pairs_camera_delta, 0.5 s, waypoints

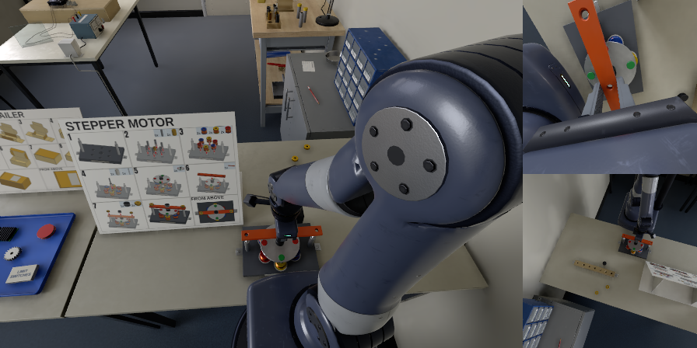R 57 159 651, 1 61 79, -7 -79 61, 26. Base. Head -3 53. Camera 758, 0 -60 -80

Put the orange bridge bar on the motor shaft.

position x=-1 y=+1 z=+3 rotation rx=-0.2 ry=+0.1 rz=+0.6 grip=-10 | base forward=+0 left=+1 turn_left=+0.0 | head pan=+0.1 tilt=+0.0
